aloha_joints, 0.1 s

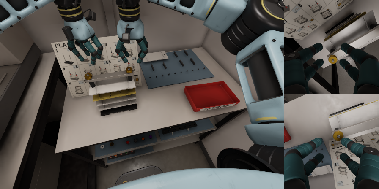R joints 110 22 -91 78 -73 100 166, 508 -71 301, 0 -1 -100, 31 95 -1, 34, tips 19 -25 131, 19 25 131, -19 25 131, -19 -25 131. L joints 109 17 -92 65 -75 101 -77, 548 89 300, 0 0 -100, -58 -82 0, 34, tips 19 25 131, 19 -25 131, -19 -25 131, -19 25 131. Torso joints 763. Base. Camera 129 -12 574, 58 -15 -80, -24 -97 1
[1.906, 0.297, -1.608, 1.131, -1.310, 1.761, -1.336, 0.30, 0.019, 0.025, 0.131, 0.019, -0.025, 0.131, -0.019, -0.025, 0.131, -0.019, 0.025, 0.131, 1.923, 0.378, -1.587, 1.356, -1.276, 1.750, 2.891, 0.31, 0.019, -0.025, 0.131, 0.019, 0.025, 0.131, -0.019, 0.025, 0.131, -0.019, -0.025, 0.131, 0.763, 0.000, 0.000, 0.000]

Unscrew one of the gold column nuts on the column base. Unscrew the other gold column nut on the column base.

[1.907, 0.290, -1.608, 1.127, -1.309, 1.762, -1.333, 0.30, 0.019, 0.025, 0.131, 0.019, -0.025, 0.131, -0.019, -0.025, 0.131, -0.019, 0.025, 0.131, 1.922, 0.387, -1.587, 1.363, -1.276, 1.749, 2.889, 0.31, 0.019, -0.025, 0.131, 0.019, 0.026, 0.131, -0.019, 0.026, 0.131, -0.019, -0.026, 0.131, 0.763, -0.005, -0.033, 0.082]
